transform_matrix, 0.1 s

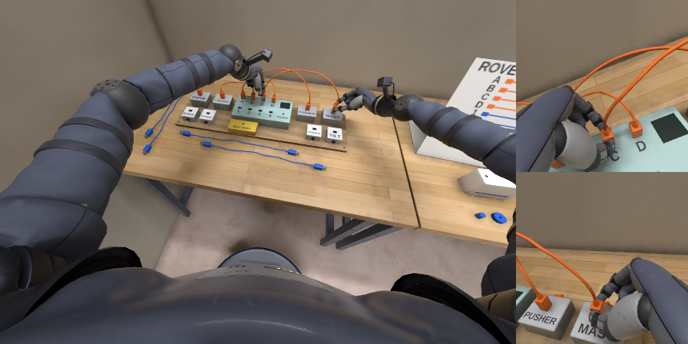R 698 -248 841, 18 69 -70, 98 -16 9, 3, tips 16 35 124, 16 60 125, 7 45 63, -10 43 56, -22 42 51. L 745 37 847, -2 -35 -94, -100 9 -2, 3, tips 16 -34 124, 16 -60 125, 6 -45 63, -10 -43 56, -22 -42 51. Base. Camera 116 5 1298, 51 4 -86, 8 -100 0
right matrix: 0.047 0.983 0.178 0.698 0.704 -0.159 0.692 -0.248 0.709 0.092 -0.699 0.841; gripper: 0.003; thumb: 0.016 0.035 0.124; index: 0.016 0.060 0.125; middle: 0.007 0.045 0.063; ring: -0.010 0.043 0.056; little: -0.022 0.042 0.051
left matrix: -0.089 -0.996 -0.016 0.745 -0.933 0.089 -0.349 0.037 0.349 -0.017 -0.937 0.847; gripper: 0.003; thumb: 0.016 -0.034 0.124; index: 0.016 -0.060 0.125; middle: 0.006 -0.045 0.063; ring: -0.010 -0.043 0.056; little: -0.022 -0.042 0.051
base: 0.000 0.000 0.000

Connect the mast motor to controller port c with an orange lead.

right matrix: 0.048 0.984 0.172 0.698 0.706 -0.155 0.691 -0.247 0.706 0.088 -0.702 0.832; gripper: 0.000; thumb: 0.017 0.053 0.117; index: 0.019 0.041 0.117; ring: -0.011 0.042 0.056
left matrix: -0.088 -0.996 -0.019 0.745 -0.934 0.089 -0.346 0.038 0.346 -0.012 -0.938 0.837; gripper: 0.000; thumb: 0.017 -0.048 0.119; index: 0.018 -0.046 0.120; little: -0.021 -0.042 0.051
